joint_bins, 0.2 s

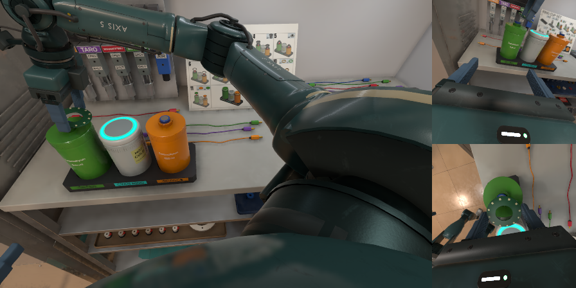R joints 91 28 -75 81 -93 92 6, 557 -106 208, 16 18 -97, 73 -69 -1, 71. L joints 50 73 -82 129 -52 -12 -64, 433 127 126, 66 -73 -18, -75 -67 0, 105. Torso joints 398. Base. Head -48 46. Camera 84 -60 477, 47 -52 -72, -74 -67 0

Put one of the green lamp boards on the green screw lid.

128 118 127 115 126 126 125 142 128 128 128 128 128 128 128 244 128 128 128 128 128 128
